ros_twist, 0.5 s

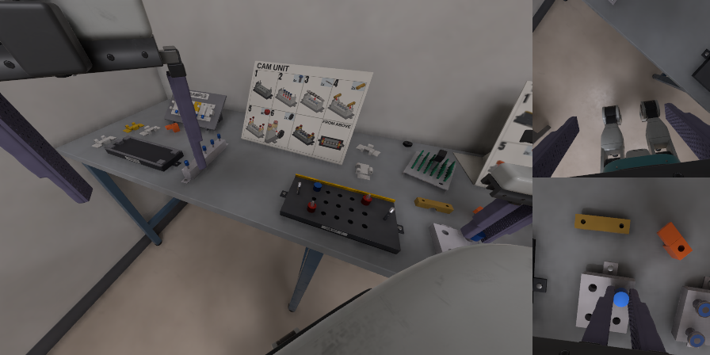R 124 -544 45, 0 0 -100, -74 -67 0, 21. L 371 30 249, 0 0 -100, 0 -100 0, 128. Base. Head -26 43. Camera 145 -36 402, 66 -32 -68, -44 -90 0

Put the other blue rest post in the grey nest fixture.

right_twist: {linear: {x: 0.000, y: 0.000, z: 0.016}, angular: {x: 0.00, y: 0.00, z: 0.00}}
right_gripper: {position: 0.000}
left_twist: {linear: {x: 0.000, y: 0.000, z: 0.000}, angular: {x: 0.00, y: 0.00, z: 0.00}}
left_gripper: {position: 0.128}
cmd_vel: {linear: {x: 0.000, y: 0.000}, angular: {z: 0.000}}
head: {pan: 0.00, tilt: 0.00}
